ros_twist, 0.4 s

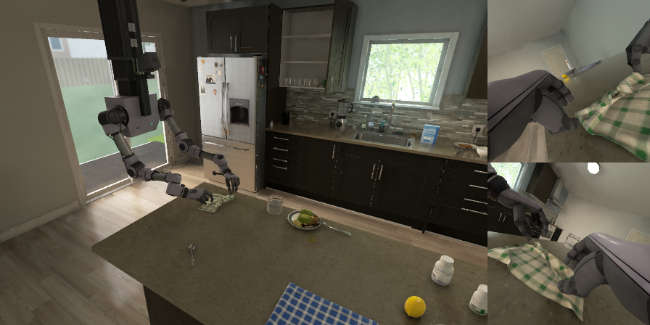R 631 -107 35, 45 38 -81, 78 26 56, 34, tips 15 22 124, 23 71 125, 5 71 125, -11 40 66, -27 38 60. L 709 60 42, 40 -43 -81, -73 38 -56, 34, tips 15 -22 125, 23 -72 125, 5 -71 126, -11 -40 66, -27 -37 60. Base. Camera 1436 -1276 852, -40 84 -37, 90 43 0

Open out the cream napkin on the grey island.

right_twist: {linear: {x: 0.020, y: 0.012, z: -0.009}, angular: {x: 0.00, y: 0.00, z: 0.00}}
right_gripper: {position: 0.035}
right_thumb: {thumb_x: 0.000, thumb_y: 0.000, thumb_z: 0.000}
right_index: {index_x: 0.000, index_y: 0.000, index_z: 0.000}
right_middle: {middle_x: 0.000, middle_y: 0.000, middle_z: 0.000}
right_ring: {ring_x: 0.000, ring_y: 0.000, ring_z: 0.000}
right_little: {little_x: 0.000, little_y: 0.000, little_z: 0.000}
left_twist: {linear: {x: 0.008, y: -0.021, z: -0.023}, angular: {x: 0.00, y: 0.00, z: 0.00}}
left_gripper: {position: 0.034}
left_thumb: {thumb_x: 0.000, thumb_y: 0.000, thumb_z: 0.000}
left_index: {index_x: 0.000, index_y: 0.000, index_z: 0.000}
left_middle: {middle_x: 0.000, middle_y: 0.000, middle_z: 0.000}
left_ring: {ring_x: 0.000, ring_y: 0.000, ring_z: 0.000}
left_little: {little_x: 0.000, little_y: 0.000, little_z: 0.000}
cmd_vel: {linear: {x: 0.000, y: 0.000}, angular: {z: 0.000}}
